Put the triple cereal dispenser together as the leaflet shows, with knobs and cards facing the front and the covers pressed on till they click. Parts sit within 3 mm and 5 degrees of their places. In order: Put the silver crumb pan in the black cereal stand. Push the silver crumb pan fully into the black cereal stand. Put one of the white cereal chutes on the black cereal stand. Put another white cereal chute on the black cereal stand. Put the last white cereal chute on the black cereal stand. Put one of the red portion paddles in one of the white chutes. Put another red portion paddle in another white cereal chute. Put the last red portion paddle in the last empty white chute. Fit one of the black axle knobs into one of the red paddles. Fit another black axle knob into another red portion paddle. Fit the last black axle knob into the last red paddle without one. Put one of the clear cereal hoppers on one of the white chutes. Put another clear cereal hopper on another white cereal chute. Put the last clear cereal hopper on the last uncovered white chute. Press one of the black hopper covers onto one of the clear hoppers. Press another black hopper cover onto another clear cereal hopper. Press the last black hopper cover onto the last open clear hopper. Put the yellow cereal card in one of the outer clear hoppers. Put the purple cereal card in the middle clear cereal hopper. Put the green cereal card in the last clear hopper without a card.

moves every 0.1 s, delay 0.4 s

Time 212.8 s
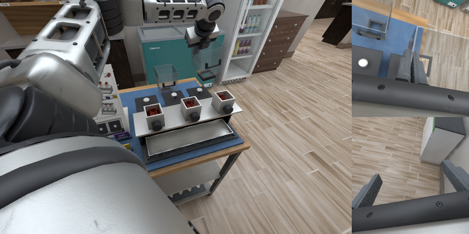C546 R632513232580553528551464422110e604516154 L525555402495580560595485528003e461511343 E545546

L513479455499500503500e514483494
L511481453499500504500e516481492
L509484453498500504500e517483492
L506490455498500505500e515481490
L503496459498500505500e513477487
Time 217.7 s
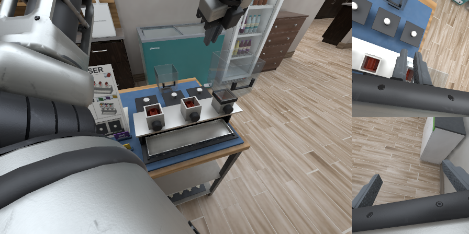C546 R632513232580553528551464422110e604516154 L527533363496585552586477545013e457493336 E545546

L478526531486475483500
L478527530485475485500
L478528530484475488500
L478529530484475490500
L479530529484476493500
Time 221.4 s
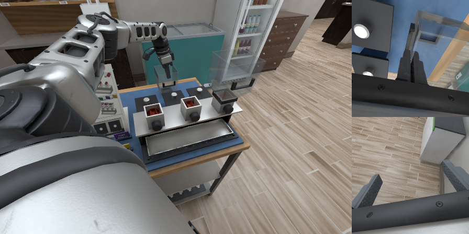C546 R632513232580553528551464422110e604516154 L494591412516599505471500596003e453525345 E545546

L505476494503500500500
L507469488504500501500e481482494
L510464483505500501500e480479493
L513462477505501501500e480482492
L514462472505501501500e480486491
L513462469505500501500e481489491
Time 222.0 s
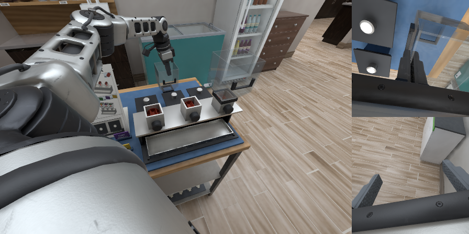C546 R632513232580553528551464422110e604516154 L495584410516598506471499596003e451522344 E545546

L512464467505500501500e484490492
L511466465e488491493
L510468463502500501500e491492494
L510470460e493493495
L510472458e494492495
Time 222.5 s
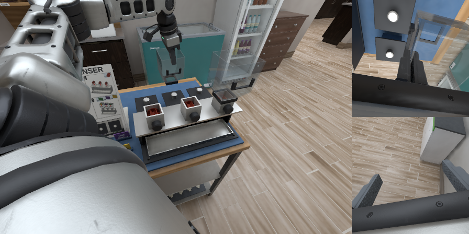C546 R632513232580553528551464422110e604516154 L501564397514598516471488595003e440513340 E545546

L509475456e496493496
L509477454499501499500e497492496
L510481453497501499500e500489496
L511484452496501499500
L513487451495500499500
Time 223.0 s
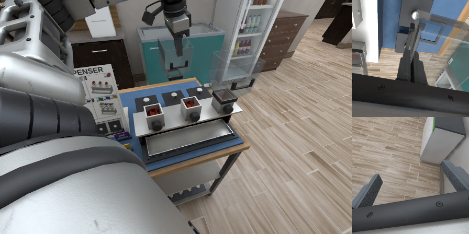C546 R632513232580553528551464422110e604516154 L506547376513597520471484594003e434509337 E545546

L515490451494500499500
L517495454494501499500
L517499459494501499500
L515504468495500499500e510490500
L512506478496500499500
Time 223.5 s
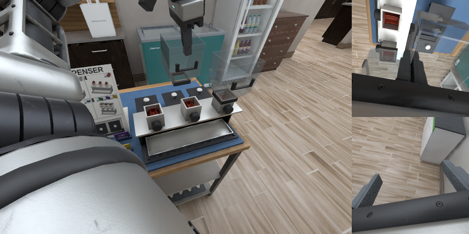C546 R632513232580553528551464422110e604516154 L512537350515598515471489595003e435504335 E545546

L507506488
L503505495
hold
hold
L500500500
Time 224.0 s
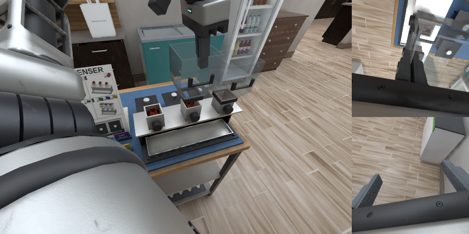C546 R632513232580553528551464422110e604516154 L519538330516598506471499596003e440499335 E545546

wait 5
L500500500
L500501499
L500502499
L500503499
L500504500
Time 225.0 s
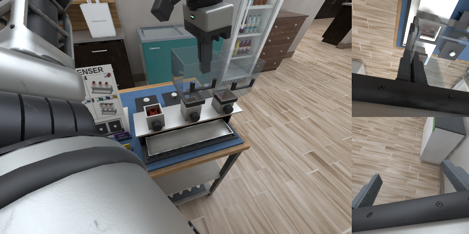C546 R632513232580553528551464422110e604516154 L520539328516599505472500596003e441499335 E545546

L500505500501499500500
L500506500
L500507500
L499506500
L500505500
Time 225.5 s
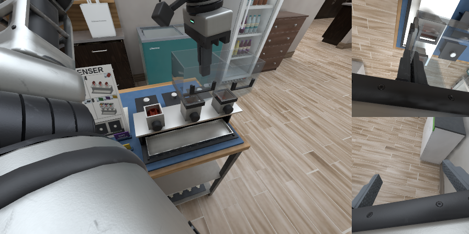C546 R632513232580553528551464422110e604516154 L520541328516598505471500596003e441500336 E545546

L500503500
L500502500
hold
hold
L500500500500500500514
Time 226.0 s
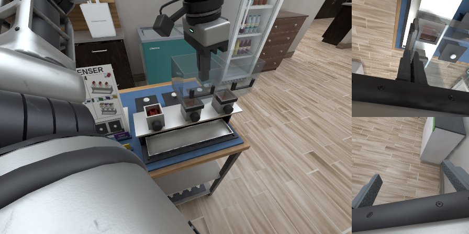C546 R632513232580553528551464422110e604516154 L520545328517598506471499596003e440501336 E545546

L500500500500500500510
hold
hold
hold
L500496500
L500492500
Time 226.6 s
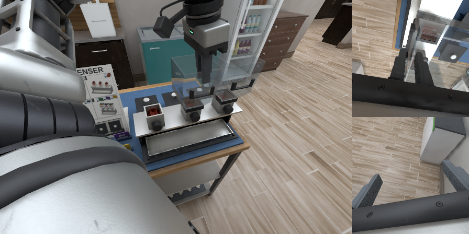C546 R632513232580553528551464422110e604516154 L520545328516598506471499596012e440501336 E545546

L501486500
L502480502
L504476509502501501500e507487496
L505475516504503503500
L503478526507506504500
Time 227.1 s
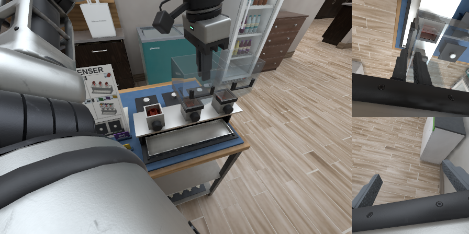C546 R632513232580553528551464422110e604516154 L520543328516598506471499596013e440501336 E545546

L500483536509510506500
L491488542511514509500
L483492544512517510500e498500499
L476496544511519511500e492503499
L471497543510520512500
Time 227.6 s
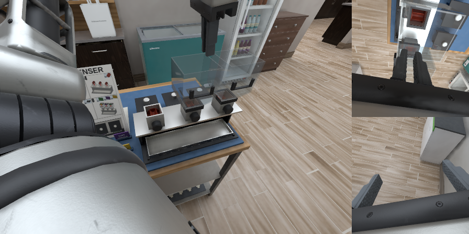C546 R632513232580553528551464422110e604516154 L522531336513598511476492597013e445495335 E545546

L468499541509519513500
L466501539508519514500
L464502536507519514500
L462502535505518514500e483510498
L461502534504518514500e483510497
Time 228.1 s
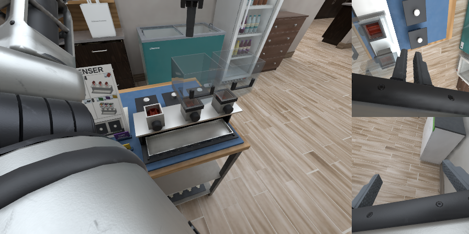C546 R632513232580553528551464422110e604516154 L510526362500595530516471594013e443496335 E545546

L461502531503518515500e484511497
L460503529501518515500e485512497
L459503528500518515500e485513497
L457503526499518514500e484514496
L456503524497517514500
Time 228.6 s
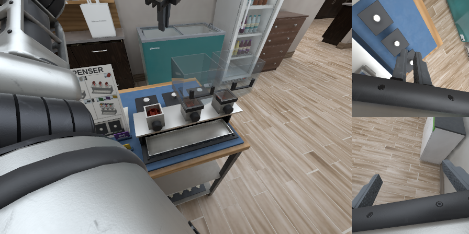C546 R632513232580553528551464422110e604516154 L490527382488590541555471578013e434503335 E545546

L456503520496517515500
L455503516495518515500
L457504512495517513500
L461507508495514511500
L470509505496511509500
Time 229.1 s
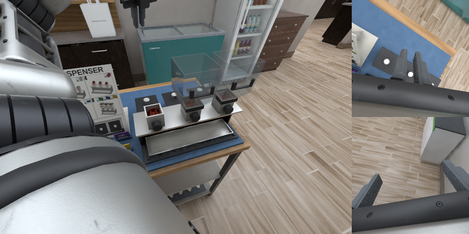C546 R632513232580553528551464422110e604516154 L467529396479587544583492555013e426510333 E545546

L480510502497508506500
L489510500498504503500
L496508500
L500504500500500501500
L501501500
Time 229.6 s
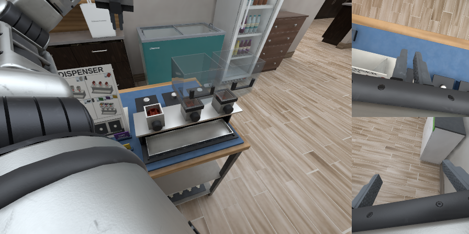C546 R632513232580553528551464422110e604516154 L446533402472586543594515530013e419518330 E545546

hold
L500500500
hold
hold
B500500497
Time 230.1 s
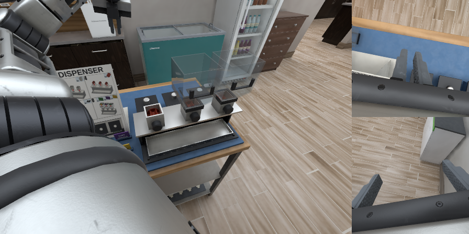C546 R632513232580553528551464422110e604516154 L444535402471586543594518528013e418521330 E545546

B500500487
B500500472
R501500499 L502500500 B500500458
R501500498 B500500447
L501499500 B500500438
L501499500 B500500432
L501500500 B500500430
B500500430
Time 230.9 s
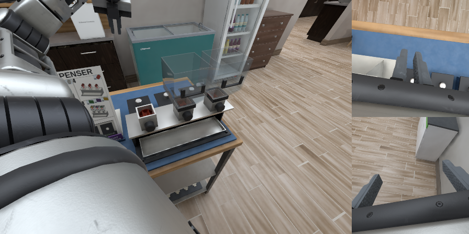C546 R632513232580553528551464422110e604516154 L445536402471586543594517528013e418521330 E545546

B500500434
B500500441
B500500450
L499500500 B500500461
B500500475
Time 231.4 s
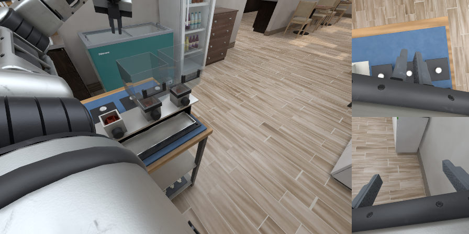C546 R632513231580553528551464422110e604516154 L445536402471586543594518528013e418521330 E545546

R500500501 L498500500 B499500490
L498500500 B491500499
R499500501 B477500501
B464500500
L497498497 B458500500
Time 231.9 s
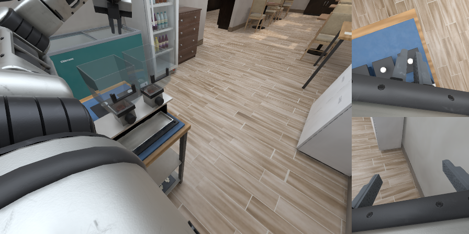C546 R632513231580553528551464422110e604516154 L445535402471586543594518528013e418521330 E545546

B463500500
B476500499
B492500501
B501500508
B503500519
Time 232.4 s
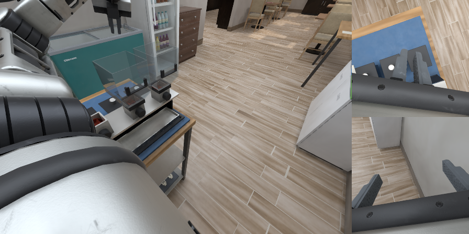C546 R632513232580553528551464422110e604516154 L444535402471586543594517528013e418521330 E545546

B501500530
R498499500 L497500499 B500500540
B499500549
B500500557
R500500501 L499500500 B500500563
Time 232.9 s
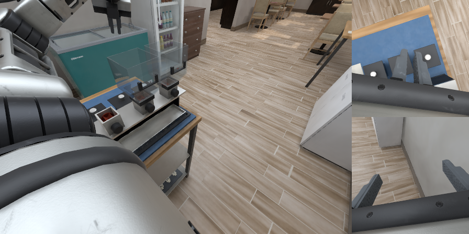C546 R632513232580553528551464422110e604516155 L444535402471586543594518528013e416521329 E545546

B500500569
B499500573
B500500576
L499500499 B500500577
B500500576
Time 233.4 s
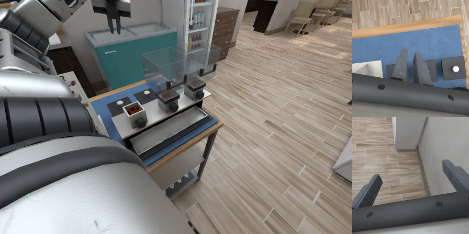C546 R632513232580553528551464422110e606516157 L444535402471586543594517528013e415521328 E545546

B500500573
B500500569
R500500500 L501500500 B500500564
B500500557
L501500500 B500500549
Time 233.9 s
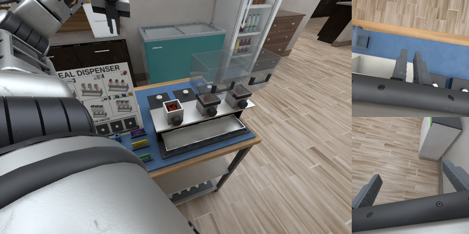C546 R632513232580553528551464422110e604515154 L443536402471586543594517528013e417522329 E545546

R500500499 B500500540
L501500500 B500500530
B500500519
R501500499 L501500500 B500500508
L502499500
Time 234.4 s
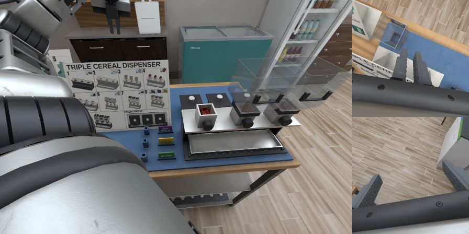C546 R632513232580553528551464422110e604515154 L444536402472586543594517528013e417522329 E545546

R500500499
L500500500
hold
hold
hold
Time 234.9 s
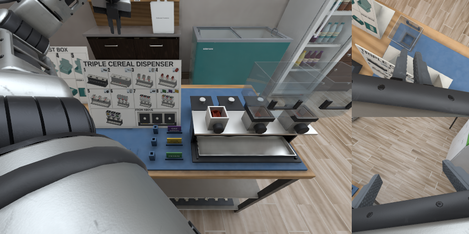C546 R632513232580553528551464422110e604516154 L444535402471586543594517528013e418521330 E545546

L500505501498501501500
L499512503495502503500
L497521507492503504500
L495528511489505503500
L492535515488507501500
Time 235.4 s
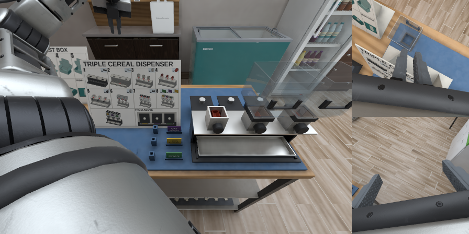C546 R632513232580553528551464422110e604516154 L444536402471586543594518528013e418521330 E545546

L491539518487508499500
L491541520489509494500
L494542520492509489500
L496542518496508487500
L498540516498507486500
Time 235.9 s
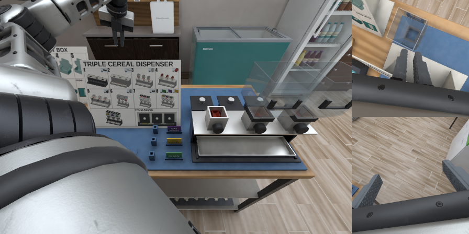C546 R632513232580553528551464422110e604516154 L441551408470591529595526514013e421519332 E545546

L500534512499506488500
L501527509501505491500
L501519505501502494500
L500511501
L500505500
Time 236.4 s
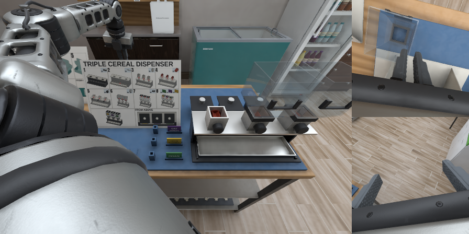C546 R632513232580553528551464422110e604516154 L439574417493598520600507498013e427521336 E545546

hold
L500500500
hold
hold
L500501500
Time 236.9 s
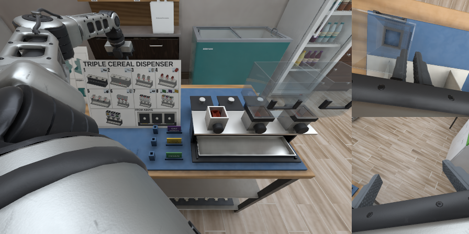C546 R632513232580553528551464422110e604516154 L439581419501598520600500495013e428524337 E545546

L500503501500501500500
L499507501
L499510501
L499512501
L499513501501500500500
L500513500
L500512499
L500508500
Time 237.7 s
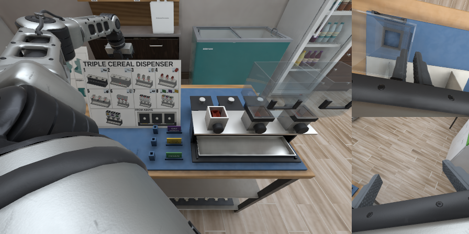C546 R632513232580553528551464422110e604516154 L439583419501598520600500494013e428524337 E545546

L500505500
hold
hold
L500500500500500500487
hold
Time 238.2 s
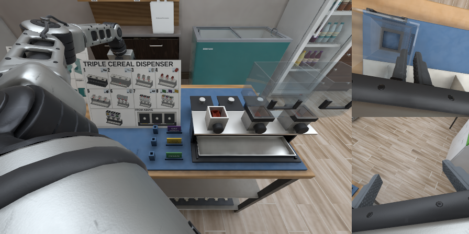C546 R632513232580553528551464422110e604516154 L439590419501598521600500494013e428526337 E545546

hold
hold
hold
hold
L500497500
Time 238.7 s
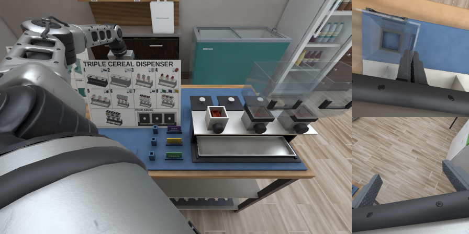C546 R632513232580553528551464422110e604516154 L439591419501598521600500494003e429526337 E545546

L500492500
L501483501502499500500
L503475502505498499500
L507465503509495498500
L510458503512492497500
L513453503514487494500
L515451502515482490500
L516450500514476487500
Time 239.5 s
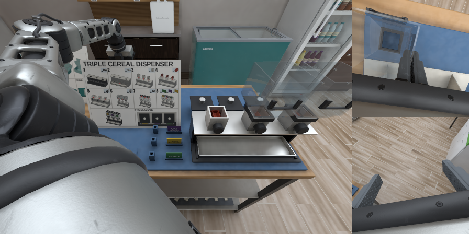C546 R632513232580553528551464422110e604516154 L439584420502597525600499495003e426525335 E545546

L517451498511473484500
L520453495509472481500
L522454492508471480500
L522456489506471480500
L524458486504472479500
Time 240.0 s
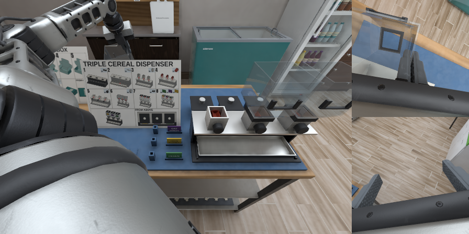C546 R632513232580553528551464422110e604516154 L446561421504588547597486519003e417527329 E545546

L526461481503473478500
L527464478501473478500
L528468474499473478500e509484504
L530473471498473478500e510481504
L530477467497473478500
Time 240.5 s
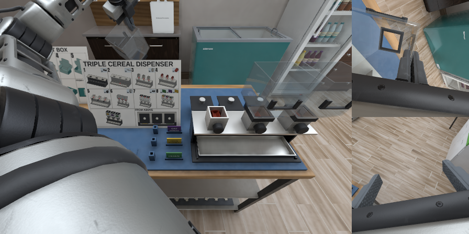C546 R632513232580553528551464422110e604516154 L458534415504578562556447563003e418524330 E545546

L531483465495473478500
L532489463493472479500
L532493461491472480500
L532498459490471480500
L531502458488470481500e516485504
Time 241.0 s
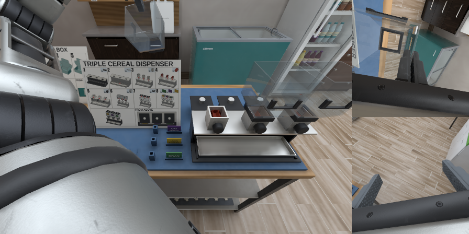C546 R632513232580553528551464422110e604516154 L474517400504577563493437578003e423516332 E545546

L530506458486470483500e517483503
L530508457485470485500e515481500
L529512457484469487500e513477496
L528514458483469489500e513477495
L527516459482472491500e515484498
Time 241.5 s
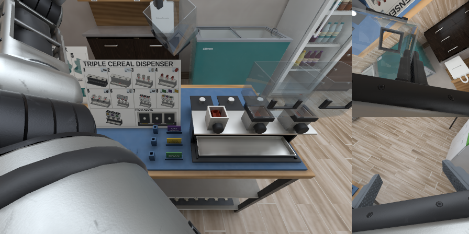C546 R632513232580553528551464422110e604516154 L491514378503586551432465564003e432507335 E545546

L527518459481476494500e516492502
L527521459481483497500e517496504
L527523460480489498500e517499505
L525524463481494499500
L521524468482498500500
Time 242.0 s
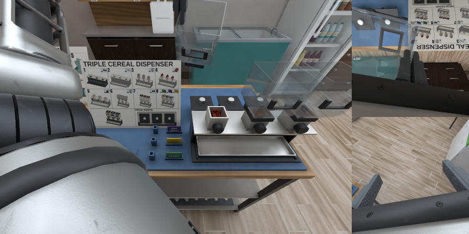C546 R632513232580553528551464422110e604516154 L506520354501597524402496520003e440496334 E545546

L517521475485500500500
L512518483489500499500
L507513490494500499500
L503507496
L501503499
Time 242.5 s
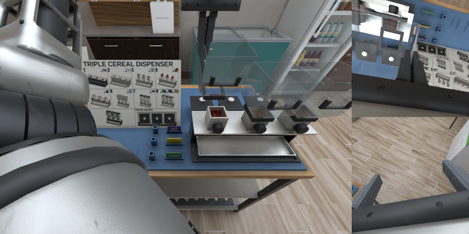C546 R632513232580553528551464422110e604516154 L519533333499599490400500502003e450496337 E545546

hold
hold
hold
hold
hold
